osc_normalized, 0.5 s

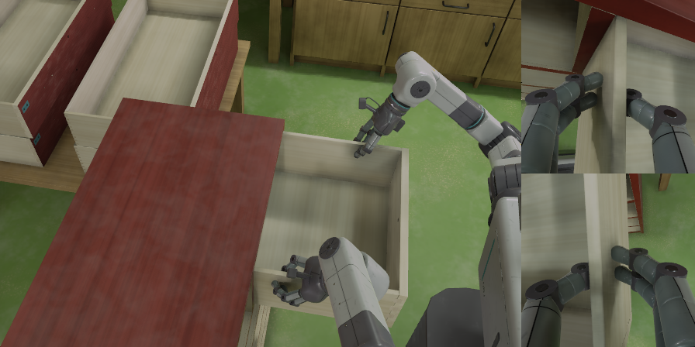R 399 -434 1027, 43 25 -87, 0 -96 -27, 6, tips 0 -12 145, 12 10 147, -12 13 146. L 539 -29 1027, 65 -25 -72, 0 -94 33, 7, tips 0 9 145, 12 -12 146, -12 -17 146. Camera 497 511 2077, 10 -61 -78, -98 -18 1

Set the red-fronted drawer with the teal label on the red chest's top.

[-0.126, 0.011, 0.031, 0.001, 0.020, -0.002, 1.00, 0.000, 0.000, 0.000, 0.000, 0.000, 0.000, 0.000, 0.000, 0.000, -0.122, 0.005, 0.025, -0.004, 0.018, 0.000, 1.00, 0.000, 0.000, 0.000, 0.000, 0.000, 0.000, 0.000, 0.000, 0.000]
